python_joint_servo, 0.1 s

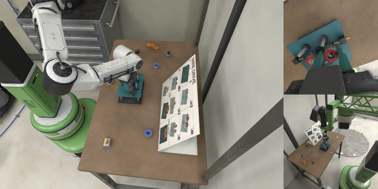R joints 74 81 -123 118 -116 67 -110, 619 -90 111, 1 -1 -100, -30 -95 1, 39. Torso joints 606. Base. Camera 780 -702 935, -9 55 -83, 100 7 -6
arm.servo_j([1.291, 1.417, -2.141, 2.067, -2.020, 1.169, -1.915])
arm.gripper.move(0.039)
torso.move(0.606)
base.move(0.000, 0.000, 0.000)

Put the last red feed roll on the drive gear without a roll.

arm.servo_j([1.287, 1.412, -2.145, 2.061, -2.024, 1.168, -1.914])
arm.gripper.move(0.030)
